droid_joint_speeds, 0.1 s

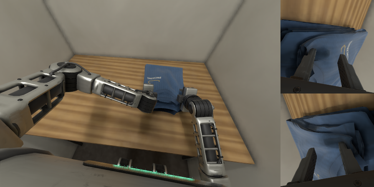R joints -4 3 -11 121 -7 -66 -79, 471 -173 99, 78 2 -62, -62 -1 -78, 42. L joints 69 17 -106 107 13 -87 16, 468 16 99, 78 2 -62, 62 1 78, 41. Torso joints 442. Base. Head 8 52. Camera 114 11 528, 61 9 -79, 14 -99 0

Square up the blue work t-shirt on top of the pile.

[-0.10, 0.05, 0.02, 0.10, 0.03, 0.00, 0.00, 0.62, -0.03, -0.01, -0.01, 0.08, -0.03, -0.10, 0.03, 0.62, 0.000, 0.000, 0.000, 0.00, 0.00, 0.00]
